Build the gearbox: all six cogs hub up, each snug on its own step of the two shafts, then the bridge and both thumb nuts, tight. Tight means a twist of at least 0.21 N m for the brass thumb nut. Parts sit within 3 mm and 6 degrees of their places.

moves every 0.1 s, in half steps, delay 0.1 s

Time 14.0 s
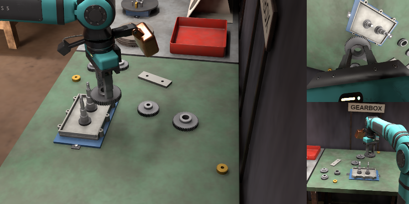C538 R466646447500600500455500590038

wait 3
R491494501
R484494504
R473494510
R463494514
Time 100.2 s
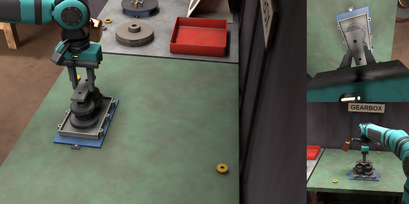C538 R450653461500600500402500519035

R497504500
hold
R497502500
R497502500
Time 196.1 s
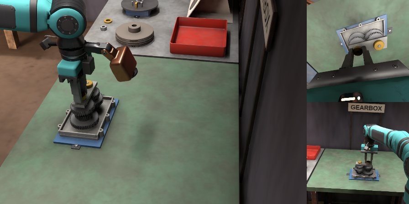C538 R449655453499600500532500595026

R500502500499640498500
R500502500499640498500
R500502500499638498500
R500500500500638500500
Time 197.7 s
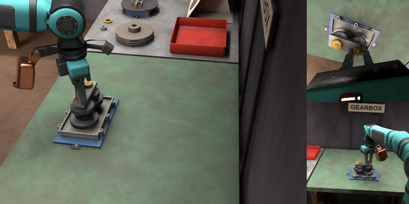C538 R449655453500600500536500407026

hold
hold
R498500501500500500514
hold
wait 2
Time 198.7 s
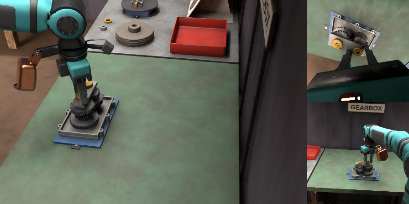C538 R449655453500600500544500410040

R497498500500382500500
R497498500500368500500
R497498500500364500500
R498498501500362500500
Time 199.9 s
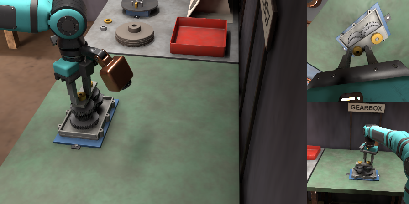C538 R449655453500600500547501588040

R498498501502364499500
R498498501502362499500
R498498501500362500500
R497498500500362500500
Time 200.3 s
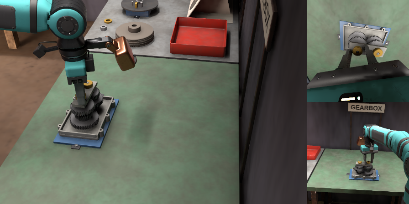C538 R449655453500600500473500596040

R499498498500364500500
R499496498500364500500
R497496500501364502500
R497498500501362502500
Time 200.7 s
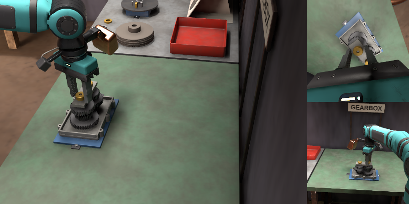C538 R449655453500600499413501550040

R497498500501362502500
R497498500500362500500
R497498500500364500500
R497498500500364500500
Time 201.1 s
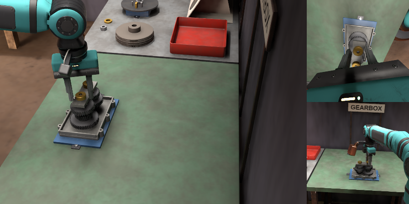C538 R449655453500600500403500475040

R498498501500364500500
R498498501500362500500
R498498501500374500500
R497498500498394501500
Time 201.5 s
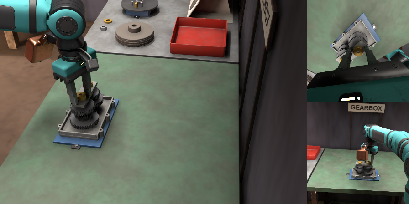C538 R449655453500600500448501415040

R497498500498426501500
R497498500498458501500
hold
hold
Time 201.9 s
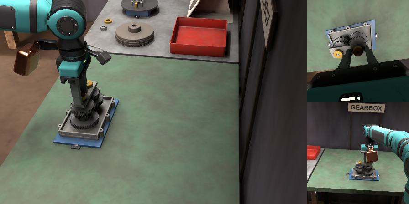C538 R449655453500600500486500401040

hold
hold
R500496500500500500460
hold
hold
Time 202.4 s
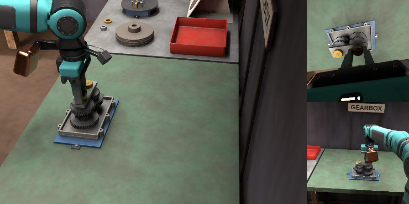C538 R449655453499600500487500401027

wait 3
R498498501
R498500501502504499500
R498500501502522499500
R498500501500546500500
R498500501500580500500
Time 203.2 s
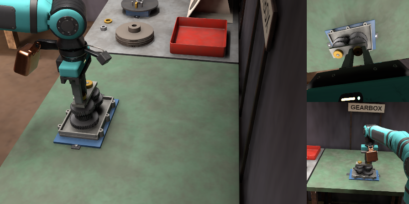C538 R449655453500600500482500402026

R498500501500608500500
R498500501499628498500
R498500501499636498500
R498500501499638498500
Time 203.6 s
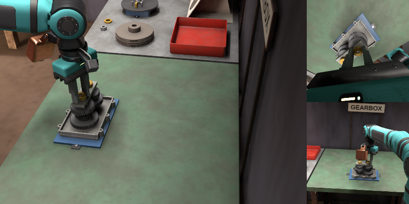C538 R449655453499600500430499428026

R498500501502638499500
R498498501502638499500
R498498501502638499500
R498498501499638498500
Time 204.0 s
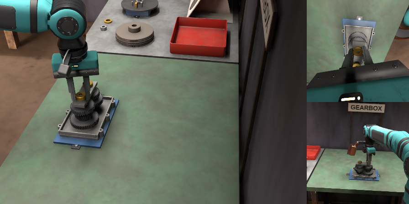C538 R449655453499600500400499497026

R498498501499638498500
R498498501499640498500
R500498500500640497500
R500498500500638497500
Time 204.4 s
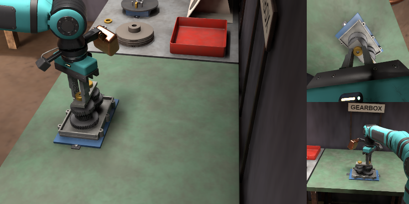C538 R449655453499600500426500568026

R500498500499638498500
R500498500499638498500
R500498500499638498500
R500498500499638498500
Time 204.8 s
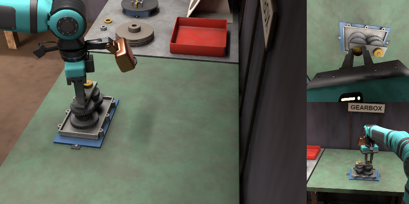C538 R449655453499600500495500600026

R500498500499638498500
R500498500499638498500
R500498500499638498500
R500498500498638501500
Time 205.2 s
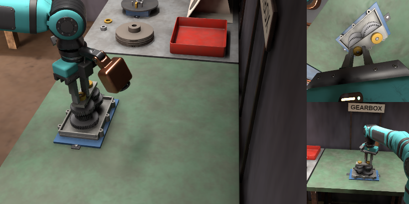C538 R449655453500600501566500575026

R500498500498638501500
R500498500498638501500
R500498500498638501500
R500498500500640500500
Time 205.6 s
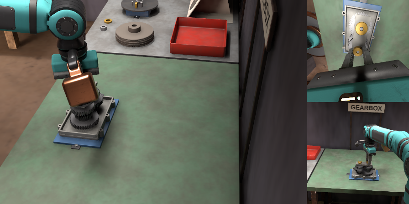C538 R449655453500600500600500508026

R500498500500640500500
R500498500500638500500
R498498501500634500500
R498498501500616500500
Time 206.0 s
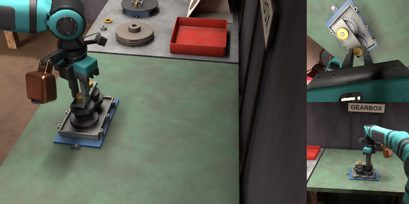C538 R449655453500600500577500436026

R498498501500592500500
R498498501500558500500
hold
R498498501500512500500
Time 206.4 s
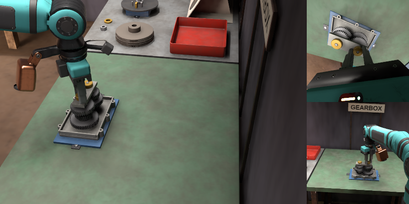C538 R449655453500600500538500408026

hold
hold
hold
R498498501500500500515
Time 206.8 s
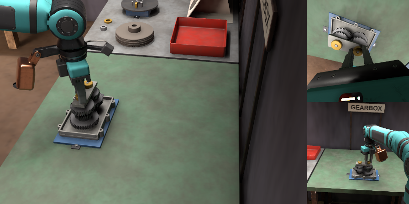C538 R449655453500600500535500406026

R498498501500500500514
hold
hold
R497496500500496500500
R497496500500478500500
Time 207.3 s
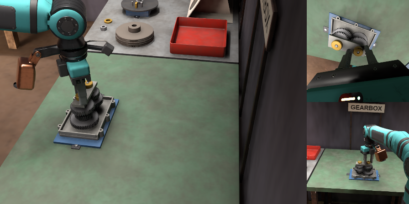C538 R449656453500600500535500406040

R497496500500454500500
R497498500500420500500
R498498501500392500500
R498498501500374500500
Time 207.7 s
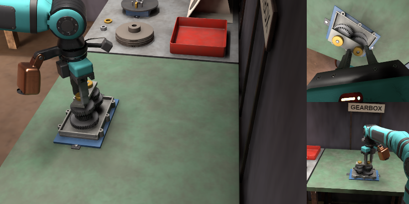C538 R449655453500600500560500420040

R498498501500366500500
R497498500500364500500
R497498500500364500500
R497498500502364499500
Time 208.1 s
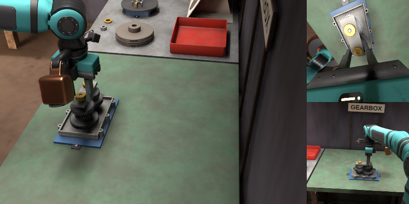C538 R449655454499600500596501473040

R499498498502362499500
R499498498500362497500
R499498498499362498500
R497498500499364498500
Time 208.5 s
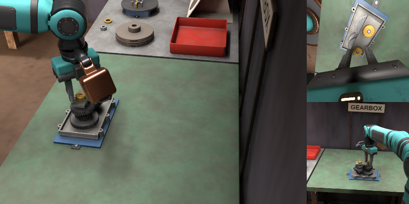C538 R449656453500600500583500556040

R497498500500364500500
R497498500502364499500
R497496500502362499500
R498496501502362499500
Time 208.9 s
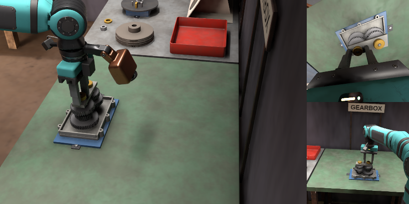C538 R449656453500600500521500598040

R498498501500362500500
R498498501500364500500
R497498500500364500500
R497498500500364500500
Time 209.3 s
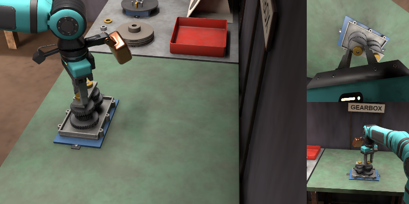C538 R449656453500600500446500584040

R497498500500362500500
R498498501501362502500
R498496501501362502500
R497496500501364502500
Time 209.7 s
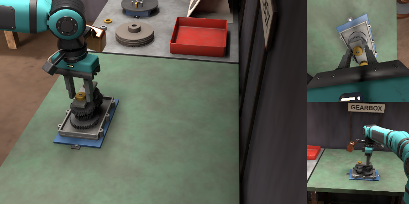C538 R449655453500600500403500523040

R497496500500364500500
R497498500500364500500
R499498498500362500500
R500498500500362500500
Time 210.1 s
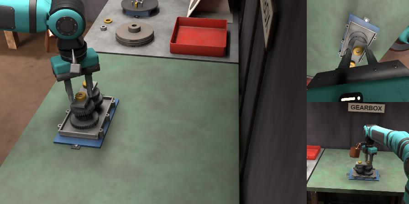C538 R449655453500600500414500449040

R500498500500366500500
R498498501500384500500
R497498500498410501500
R497498500498444501500
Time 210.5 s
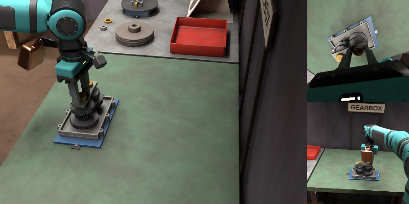C538 R449655453500600501469501405040

hold
R497498500500490500500
hold
hold
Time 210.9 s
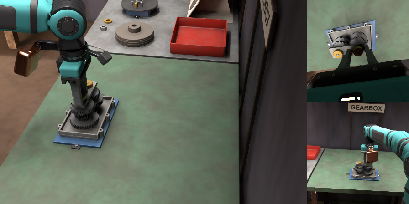C538 R449655453500600500487500401040

R498496501500500500460
hold
hold
R498498501
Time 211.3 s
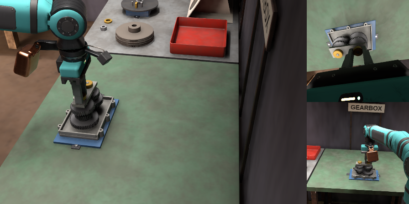C538 R449655453499600500487500401026

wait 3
R498500501499504498500
R498500501499522498500
R498500501499546498500
R498500501500580500500
R498500501500608500500
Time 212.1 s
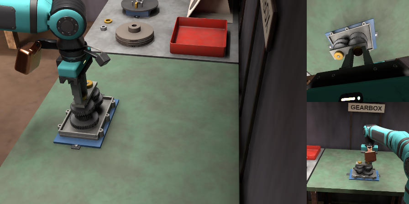C538 R449655453500600500473500404026

R498500501500628500500
R498500501500636500500
R498500501502638499500
R498500501502638499500
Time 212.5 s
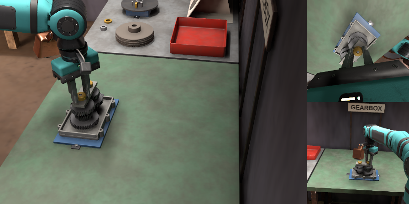C538 R449655453499600500418499443026

R498500501499638498500
R498500501499638498500
R498500501499638498500
R498500501502638499500
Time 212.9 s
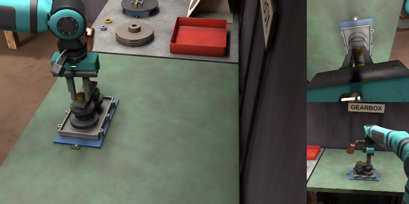C538 R449655453499600500401500516026

R498500501502638499500
R500500500500640497500
R500500500499640498500
R501500502499640498500
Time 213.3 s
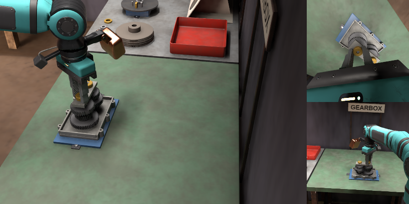C538 R449655453500600500441500580026

R501500502499638498500
R501500502499638498500
R500500500499638498500
R500500500499638498500
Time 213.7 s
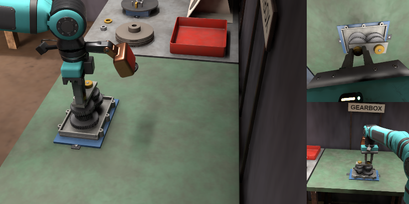C538 R449656453500600500514500599026

R500500500499638498500
R500500500499638498500
R500500500500640500500
R500500500500640500500
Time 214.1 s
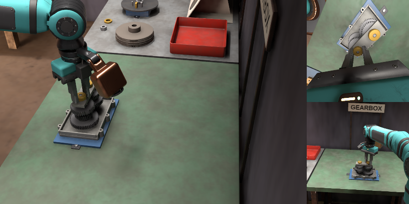C538 R449656453500600500579500562026

R500498500500640500500
R500498500500638500500
R500498500500638500500
R500498500500638500500
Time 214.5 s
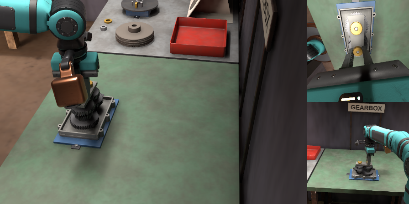C538 R449656453500600500599500489026

R498498501500638500500
R498498501500636500500
R498498501500618500500
R498498501500594500500
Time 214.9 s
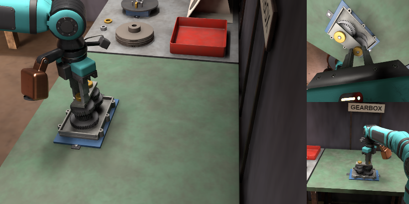C538 R449656453500600500564500423026

R498498501500558500500
hold
hold
R498498501500504500500
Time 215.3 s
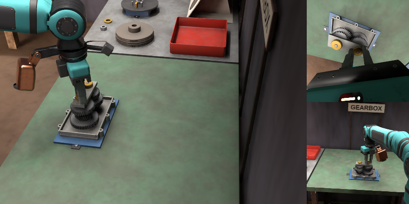C538 R449656453500600500536500407026

hold
hold
hold
R498498501500500500515
R498498501500500500514
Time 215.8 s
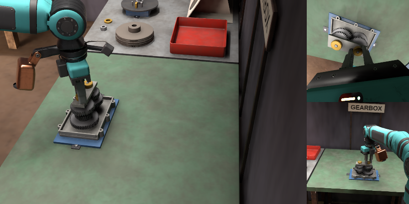C538 R449656453500600500535500406026

hold
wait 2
R497496500
R497496500500488500500
R497496500500468500500
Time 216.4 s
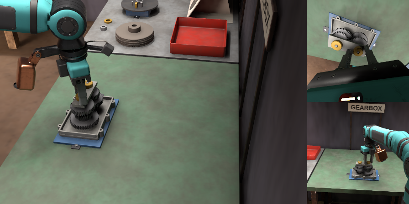C538 R449656453500600500535500406040

R497498500500438500500
R498498501500406500500
R498498501500382500500
R498498501500368500500
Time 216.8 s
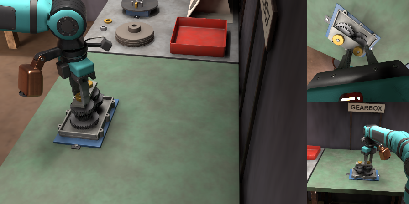C538 R449656453500600500566500425040

R497498500500364500500
R497498500500362500500
R499498498500362500500
R499496498500362497500
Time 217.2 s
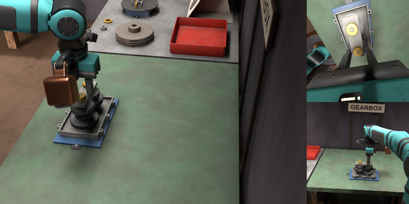C538 R449656453499600500600501492040

R498496501500364497500
R497496500502364499500
R498498501500364500500
R497498500500362500500
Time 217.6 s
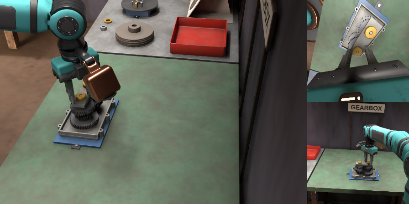C538 R449655453500600500577500563040

R497498500502362499500
R497498500502362499500
R497498500502364499500
R498498501500364500500
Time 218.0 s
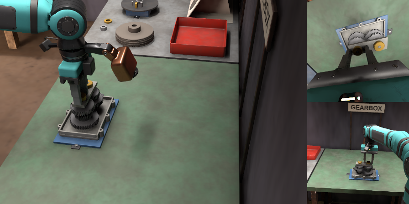C538 R449656453500600500511500599040

R497498500500364500500
R497498500500362500500
R497498500502362499500
R497498500502362499500
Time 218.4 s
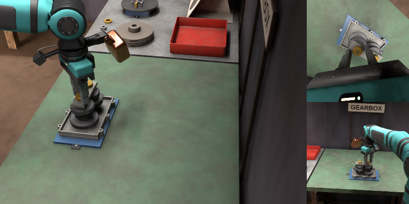C538 R449656453500600499438500579040

R497496500500364500500
R500496500500364500500
R500498500500364500500
R500498500501362502500
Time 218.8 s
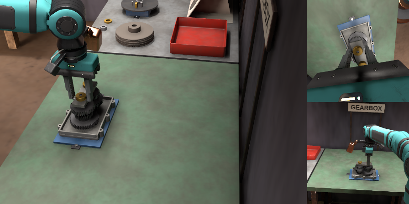C538 R449655453501600500401501514040

R497498500501362502500
R497498500498362501500
R497498500500364500500
R497498500500364500500
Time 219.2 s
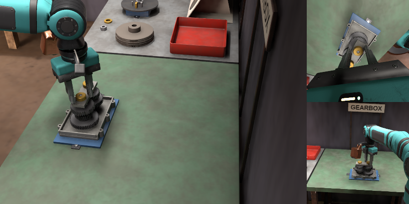C538 R449656453500600500420500440040

R497498500500376500500
R498498501498394501500
R498496501498426501500
R498496501500458500500
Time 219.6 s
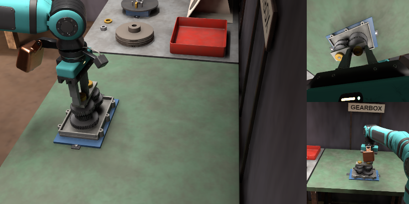C538 R449656453500600500475500403040

hold
hold
hold
hold
R497498500500500500460
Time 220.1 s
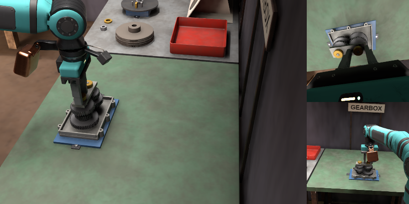C538 R449655453500600501487501401040

hold
hold
hold
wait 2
R498498501500522500500
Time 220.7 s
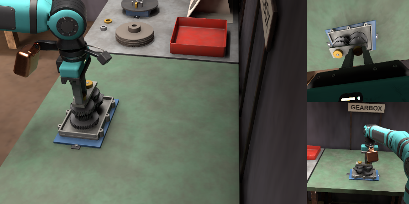C538 R449655453500600500487500401026

R498498501500546500500
R498498501500582500500
R498498501500608500500
R498498501500628500500
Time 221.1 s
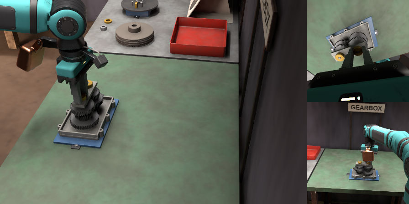C538 R449655453500600500460500408026

R498498501500636500500
R498498501500638500500
R498498501500638500500
R498498501500638500500
